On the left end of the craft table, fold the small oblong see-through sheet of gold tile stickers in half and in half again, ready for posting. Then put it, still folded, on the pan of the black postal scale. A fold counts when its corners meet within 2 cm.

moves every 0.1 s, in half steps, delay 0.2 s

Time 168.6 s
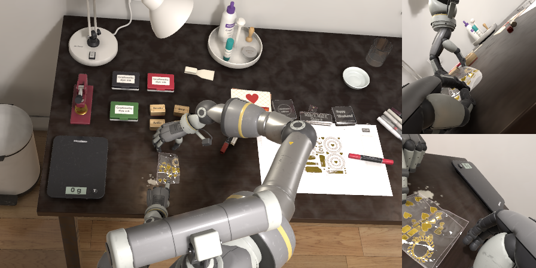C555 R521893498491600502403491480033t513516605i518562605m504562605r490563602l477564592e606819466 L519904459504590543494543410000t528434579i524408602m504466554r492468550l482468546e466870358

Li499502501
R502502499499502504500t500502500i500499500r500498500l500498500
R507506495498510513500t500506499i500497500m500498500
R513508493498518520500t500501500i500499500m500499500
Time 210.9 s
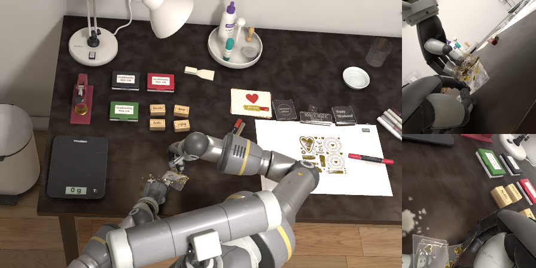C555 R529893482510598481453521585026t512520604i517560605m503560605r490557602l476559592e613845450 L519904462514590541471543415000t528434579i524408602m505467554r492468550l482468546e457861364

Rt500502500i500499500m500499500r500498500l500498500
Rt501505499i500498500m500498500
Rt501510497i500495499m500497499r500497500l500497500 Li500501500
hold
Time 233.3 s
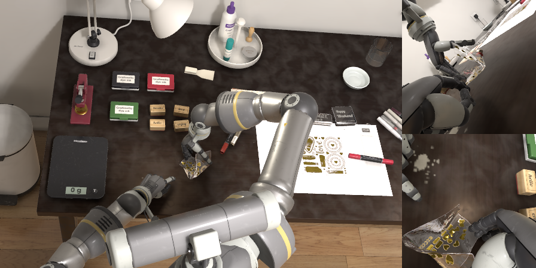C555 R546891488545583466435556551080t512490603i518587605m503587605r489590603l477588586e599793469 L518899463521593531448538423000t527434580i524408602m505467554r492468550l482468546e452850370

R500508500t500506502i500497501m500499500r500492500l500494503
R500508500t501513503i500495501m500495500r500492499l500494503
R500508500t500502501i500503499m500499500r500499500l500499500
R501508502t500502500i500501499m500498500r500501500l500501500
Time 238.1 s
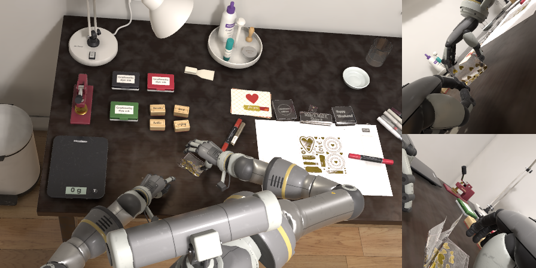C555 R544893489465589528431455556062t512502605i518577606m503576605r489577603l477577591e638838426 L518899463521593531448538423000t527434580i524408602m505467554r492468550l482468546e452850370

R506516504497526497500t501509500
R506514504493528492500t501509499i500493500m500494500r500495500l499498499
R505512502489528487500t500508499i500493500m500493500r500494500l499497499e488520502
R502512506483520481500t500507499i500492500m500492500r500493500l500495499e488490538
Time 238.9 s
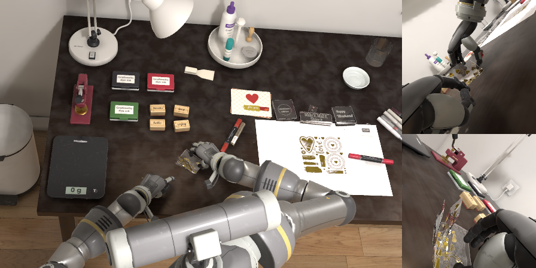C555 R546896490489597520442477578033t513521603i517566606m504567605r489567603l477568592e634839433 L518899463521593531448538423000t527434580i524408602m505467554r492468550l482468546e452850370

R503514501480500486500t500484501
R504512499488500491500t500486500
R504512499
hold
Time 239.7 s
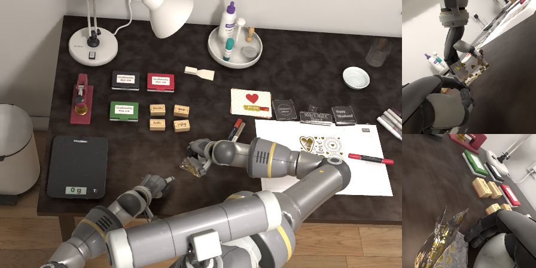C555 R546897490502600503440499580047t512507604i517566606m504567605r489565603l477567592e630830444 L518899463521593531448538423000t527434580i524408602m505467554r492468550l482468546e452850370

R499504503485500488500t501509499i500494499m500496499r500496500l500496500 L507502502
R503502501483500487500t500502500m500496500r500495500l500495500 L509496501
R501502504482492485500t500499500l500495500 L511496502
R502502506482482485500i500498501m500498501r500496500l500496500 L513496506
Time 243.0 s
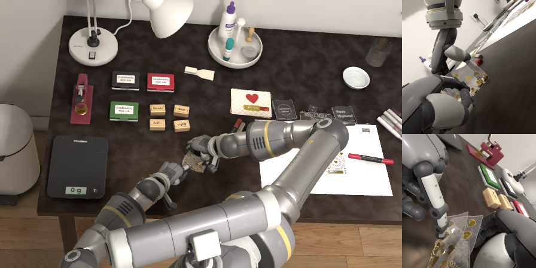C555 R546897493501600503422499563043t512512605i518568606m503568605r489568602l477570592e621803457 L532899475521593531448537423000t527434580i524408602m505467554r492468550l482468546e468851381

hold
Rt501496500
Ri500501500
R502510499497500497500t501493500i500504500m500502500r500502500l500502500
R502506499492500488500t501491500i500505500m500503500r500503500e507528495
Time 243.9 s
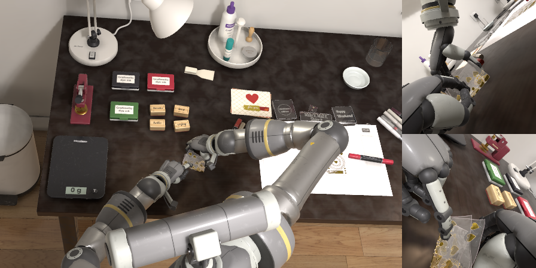C555 R547897492509600497423509563052t513505604i518569605m503571605r489571602l477573592e622807457 L532900476521593531448538423000t527434580i524408602m505467554r492468550l482468546e468851382

R509510495501498502500t500499500i500509500m500502500r500502500l500502500 L501504502
R510510492501498502500t500496500i501512499m500504500r500504500l500504499 L501506502
R510510492501500502500t500499500i501508500m500501500r500502500l500502499 L501506504
Rt500496500i501510499m500504500r500505500l500504498 L502508506
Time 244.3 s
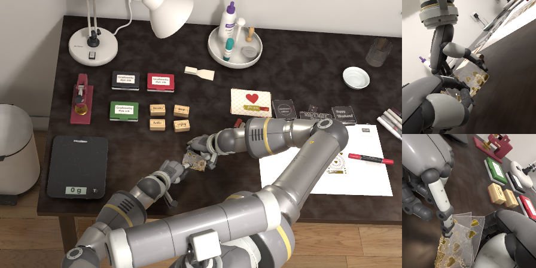C555 R548896491508600498422508562059t513503604i517575605m503575605r489575602l477576591e621802458 L532900476521593531448538423000t527434580i524408602m505467554r492468550l482468546e468851382

R505508496t500495500i501510499m500505500r500505500l500504498 L502510506e512510498
R505508496t500496500l500503499 L501510504e513514495
Rm500503501l500501500 L499512503e509510497
Ri500503499 L499512503e506506500
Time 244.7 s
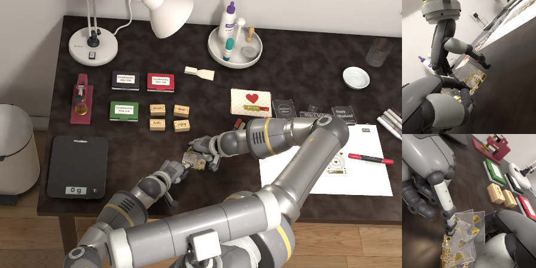C555 R549897491507600499422506563071t513498604i518584605m503581605r489581602l477581589e621800458 L532901477521593531448538423000t527434580i524408602m505467554r492468550l482468546e470853382

Ri500502499l500501500 L501512502i500501501e506504500
Ri500499500m501501501 L501510502i500502501e504502501
R502506499t500501500i500495501m500499500r500499500l499500500 L501508502e503500501
R503500501501500502500t500504500r500497500l500498501 Li500503501e501500502
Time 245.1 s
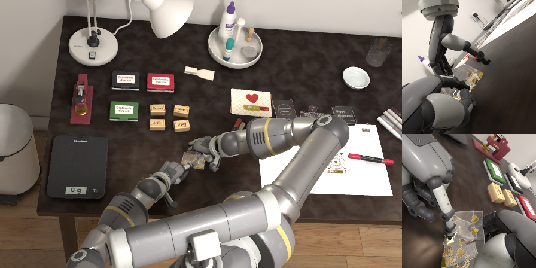C555 R549897491507600499422506563074t513497604i518587604m503582605r489582602l477581589e621801458 L532903477521593531448538423000t527434580i524406601m505467554r492468550l482468546e471854381

R503496508504496505500t500509501i500493502m500497501r500495500l500497501 Li500504502
R502490516505490507500t500513501i500492502m500495501r500495500l500497501
R504484522504486505500i500494501m500496500r500496500 Li500505502
R501480521501482504500t500497499i500503499m500500499r500499500 Li500505502
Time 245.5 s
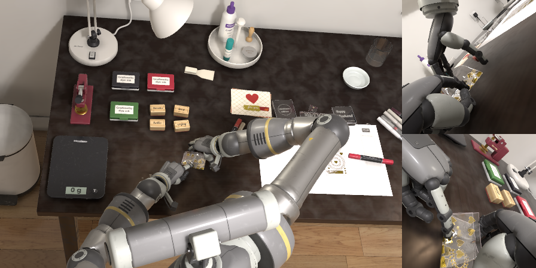C555 R549896493504600502420502560061t513506605i518580606m503579606r489577602l477578591e620798458 L532903478522592532448538423000t527434580i524405601m505467554r492468550l482468546e471854382

R497478516501478502500t500497499i500501499m500498500r500497500l500497501 Li500506502
R494480506500476500500i500497499m500495500r500497500
R488486496500480500500t500503500i500494500r500495500l500495501 Li499506502
R488494489500486500500m500495500
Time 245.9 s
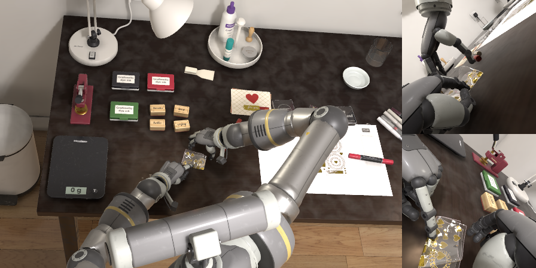C555 R549891496502600503412500547057t513506604i518578606m503575605r489574602l476575591e614789460 L532903478521592532448538423000t527434580i525406602m505467554r492468550l482468546e471854382

R489502487500492500500t500504500i500496500m500495500r500496500l500497500 Li499506502
R492508488i500496500
R495510491i500496500 Li499507502
Ri500501500
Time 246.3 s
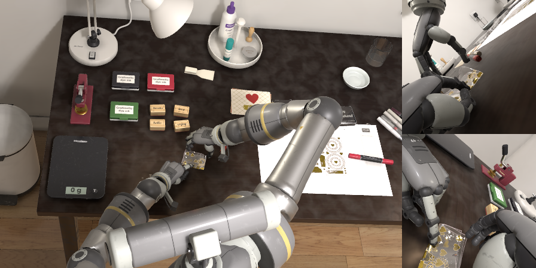C555 R546890494502600503409500540049t513510605i518573606m503570605r489570602l477571592e612788461 L532903478522592532448538423000t527434580i524407602m505467554r492468550l482468546e471854382

Rt500505500i500498500m500498500
Rt499500500i500499500m500499500
Rt500501500i500500499
R497500503500492500500t500498500i500498500m500501500
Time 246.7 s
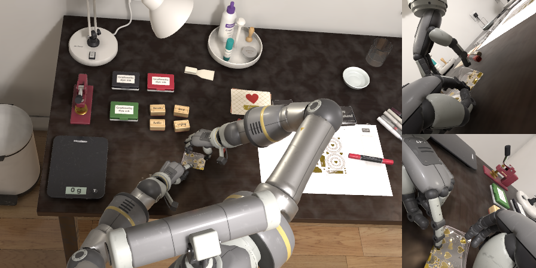C555 R546891493502600503409500541043t513512604i518570606m503567605r489569602l477571592e613789461 L532903478522592532448538423000t527434580i524407602m505467554r492468550l482468546e471854382

R492498507503478501500
R489500510503476503500
R495508510503488501500 L497506499
R501514508
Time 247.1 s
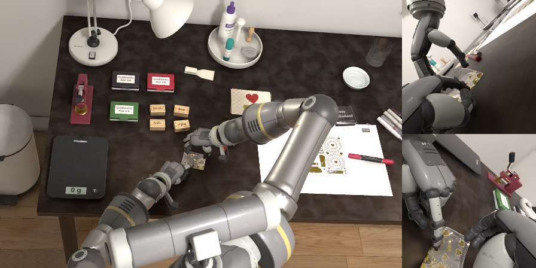C555 R544891494500600505404499529044t513511604i518568606m503568605r489569602l477571592e608786463 L532903478522592532448538423000t527434580i524407602m505467554r492468550l482468546e471854382

R501520504
R501522504 Li500507502
R501522502
R500520500
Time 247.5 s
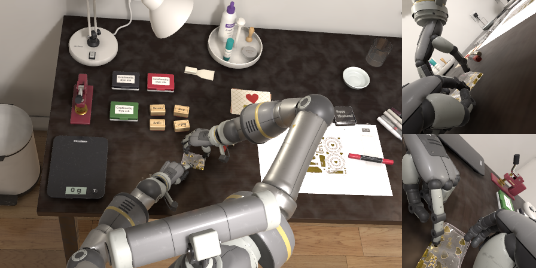C555 R545895496500600505404499528044t512511604i518568606m503568605r489569602l477571592e608790464 L532903478522592532448538423000t527434580i524408602m505467554r492468550l482468546e471854381

R502516499
R501512502t501500500 L497504499
L497498499
L496492495i499505502
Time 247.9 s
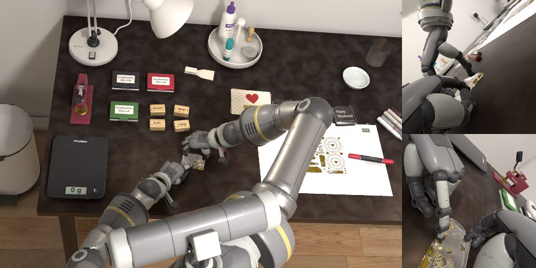C555 R544897496500600506404498528046t512509604i518568606m503568605r489569602l477571592e608792465 L532903477521592532448538423000t527434580i524409602m505467554r492468550l482468546e471854381

Rt501502500i500501500 L496488489
L495488480i500499500
L494492470i500495499
Rt501503501i500502500 L493496473i500495498
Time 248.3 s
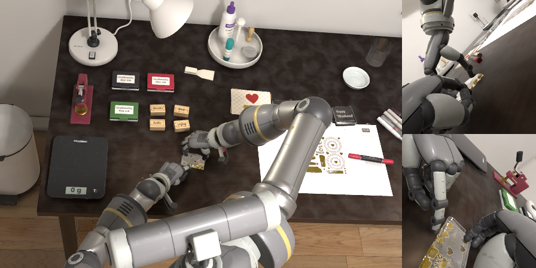C555 R544897496500600505404499528046t512509604i518567605m503568605r489569602l477571592e608792465 L531901474521593531448538423000t527434580i524413604m505467554r492468550l482468546e468855379

L495500487
L499500498i500498499
Rt501504500i499502500
hold
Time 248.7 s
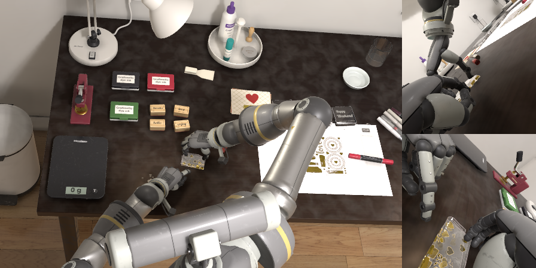C555 R544897496500600505404499528046t513509605i518568605m503568605r489569602l477571592e607792465 L530900471521593531448538423000t527434580i524408602m505467554r492468550l482468546e466857375

Ri500499500m500499500r500498500l500497500
Rt501508500i500495500m500497500r500494500l500494500
R502510499r500494500l500494500
Rt500507500r500495500 L499502504
Rt500506500r500497500l500497500
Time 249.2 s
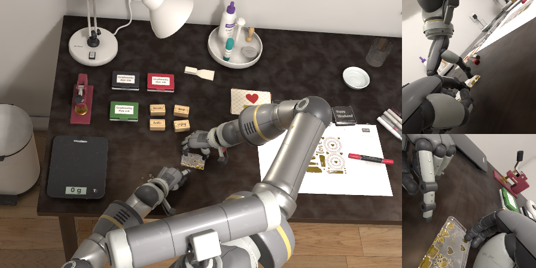C555 R544897496501600505404499528044t512510605i517567605m503566605r489565602l477566592e607792465 L530900471521593531448538423000t527434580i524407602m505467554r492468550l482468546e465857375

Rt501505500i500498500
Rt501504500
Rt501503500
Ri500499500 L502504512
L504508524
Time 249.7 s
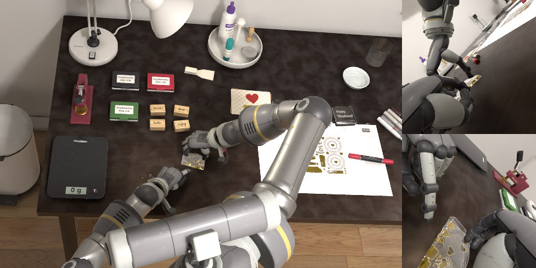C555 R544897496501600505404499528044t512509605i517566605m503565605r489561602l476562592e607792465 L530900471521593531448538423000t527434580i524407602m505467554r492468550l482468546e466857376

L505510526
Rt500503500 L503508520
L502506518
L502506516
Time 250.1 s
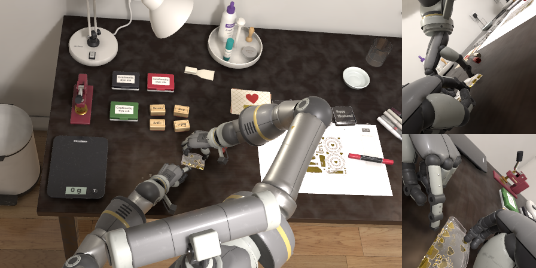C555 R544897496501600505404499528044t512509605i517566605m503565605r489561602l476562592e607792465 L531902475521593531448538423000t527434580i524407602m505467554r492468550l482468546e469854380

L503506514
L501508510
Rt501502500 L501508508
L502508506
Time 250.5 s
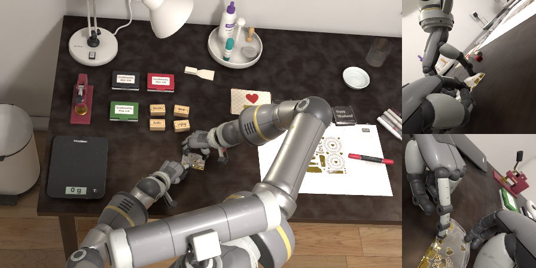C555 R544897496500600506404499528044t512509605i517567605m503565605r489561602l476562592e607792465 L532903478521593531448538423000t527434580i524408602m505467554r492468550l482468546e471853382

R504506499 L501506504
R504502499
R502498499 Li500502501
R502494499r500499500
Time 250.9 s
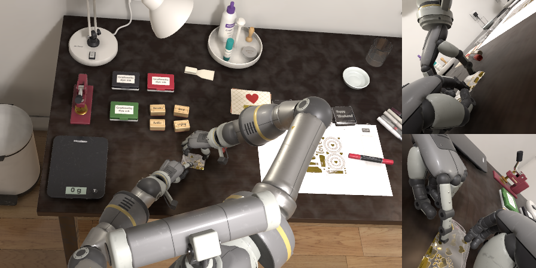C555 R544897496500600505404499528044t512510605i517567605m503565605r489561602l476562592e608792465 L532903479521592532448538423000t527434580i524406601m505467554r492468550l482468546e472853383

R499494496t500502500l500499500
R499498490 Li500503501
R499502485
R499502485i501499500 Li499504501
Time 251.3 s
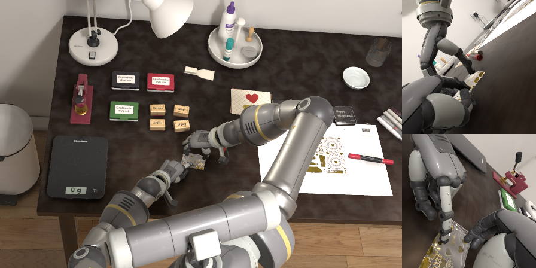C555 R545896495500600505404499528041t512511605i517566605m503565605r489560602l476562592e609791464 L532903479521592532448538423000t527434580i525406601m505467554r492468550l482468546e472853383

R497504491498500501500i501500500r500502500l500502500
R496506495496502501500t501499500i500502500m500503500r500506500l501506500
R497508497t501498500i500504500m500504500r500509500l501508500
R499510498t501498500i500504500m500504500r500508500 Li500503502
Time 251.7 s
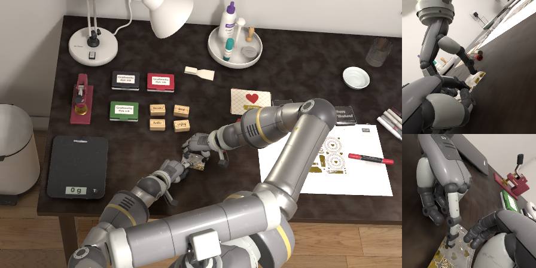C555 R544897492500600504404499529041t512511605i518565605m503566605r489562602l477564592e610792464 L532903479521592532448538423000t527434580i524407601m505467554r492468550l482468546e472853383

R500510500t501498500i500505500l500505500
Rt502498500 Li500504502
Rt502498500i500506500l500501500
R502510499i500507500
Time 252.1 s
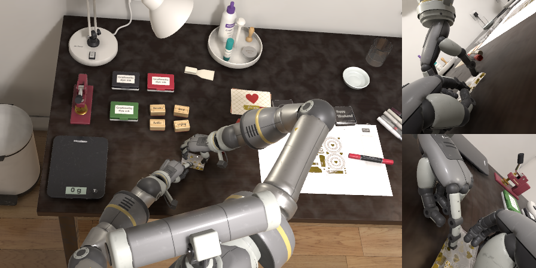C555 R544897492500600504404498529044t511510604i517566605m503569605r489570602l477571592e610793464 L532903479521592532448538423000t527434580i524407602m505467554r492468550l482468546e472853383

Ri501508500 Li500504501
Rt503498500i501509500
Rt503498501
L498500501
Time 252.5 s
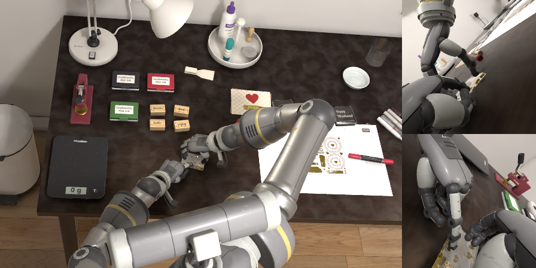C555 R543897492500600504404499529049t511509604i518573605m503569605r489570602l477571592e609793464 L532903479522592532448538423000t527434580i524407602m505467554r492468550l482468546e472853383

Rt504499501i500501500 L499494503
Ri500499501 L501490502i500504501
R504510501498500501500t503500500i500500501r500499500 L500486500
R505510502t501505500i500496500m500498500r500496500l500496500 L497486492i500501500
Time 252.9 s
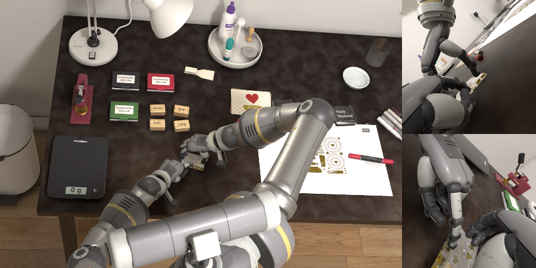C555 R543897492500600504404499529050t512509605i518574605m503569605r489570602l477571592e609793464 L532902479521593531448538423000t527434580i524410603m505467554r492468550l482468546e471853383

R505510507t501510500i499494500m500497500 L498488488i500498499
R505510509t501513499i499492500r500497500 L497494484i500497499
R506510511t500512499m500497500r500498500l500498500 L495498485i500497499
R504510511t500508499r500497500l500497500 Li500498500
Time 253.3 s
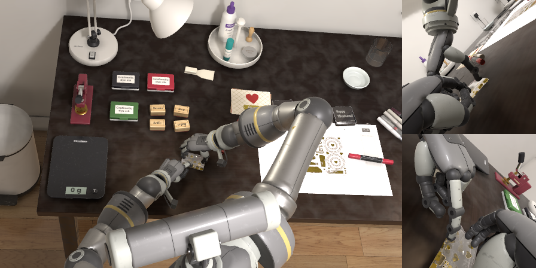C555 R544897493500600503404499529044t513511605i517570606m503567605r489566602l477567592e608792465 L531899476521593531448537423000t527434580i524410602m505467554r492468550l482468546e469854380

R505510509t499505500m500498500r500496500l500497500 L499502498
R505510507t499503500i500497500l500497500
Rt499502500
Rr500498500
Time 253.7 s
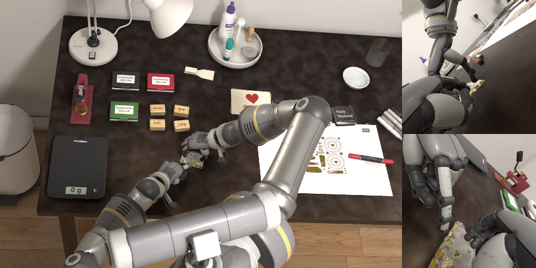C555 R544897495500600503404499529040t514514604i517569606m503566605r489563602l477564592e607791465 L531899475521593531448538423000t527434580i524407602m505467554r492468550l482468546e468854379

Rt499501500i500499500
Rr500499500 L499502503
Rt498500500m500501500r500502500l500502500 L495508510
Rt498497500i500501500m500503500r500507500l500506500 L490516519
Rt498494500i500502500m500505500r500510500l500509500 L490516520
Rt498494500i500502500m500505500 L493512517
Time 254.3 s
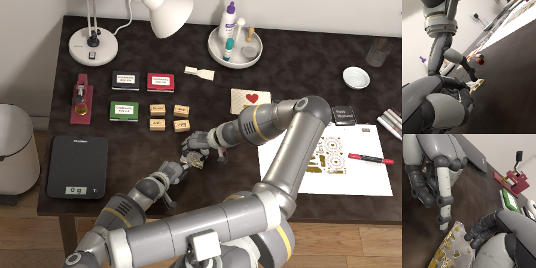C555 R544897495500600503404499529041t514513604i517569606m503566605r489563602l477566592e607791465 L530901477521593531448538423000t527434580i524408602m505467554r492468550l482468546e469853381

Rt498493501i500503500l500504500 L498510513
L498510511e516506503
Rt498493500i501502499 L495510510
L496510508
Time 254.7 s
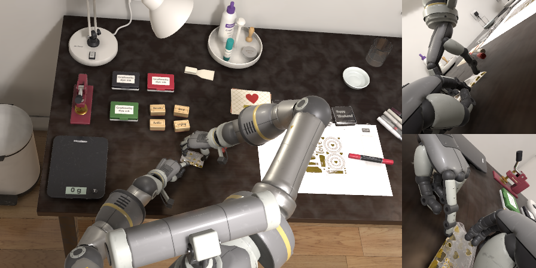C555 R544897495500600503404499529047t513511604i517571606m503571605r489571602l477573592e607791465 L529903480521593531448538423000t527434580i525408602m505467554r492468550l482468546e471852383

Rt499493500 L490508508
L481506507
Rt499494500 L475504509
Rt500495500i500500501 L477504508i498502501
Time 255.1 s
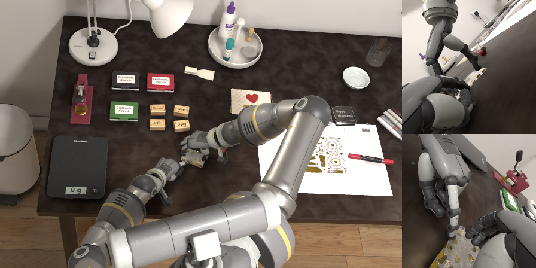C555 R544897495500600503404499529051t512508605i518572605m503571605r489571602l477573592e607791465 L527904481521593531448538423000t527434579i525406601m505467554r492468550l482468546e471851383

L481504507i498503501
Ri500499501 L487504505
Rt501497500 L502504499
Rt501504500i500497500m500498500r500496500l500497500 L516502497i499504501
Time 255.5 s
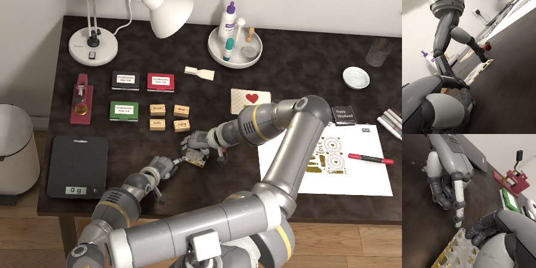C555 R544897495500600503404499529052t512507605i518572606m503571605r489571602l477573592e607791465 L523904482521593531448538423000t527434579i524406601m505467554r492468550l482468546e470851383

Rt501510500i500495500m500497500r500495500l500495500 L528504494t500501501i500505501e513516493
Rt501512499i500494499 L533504492e518522491
Rt501510499m500498499r500497500l500497499 L533504491i501504501e515516495
Rt501508500m500498500r500497500l500497499 L532504493i501505502
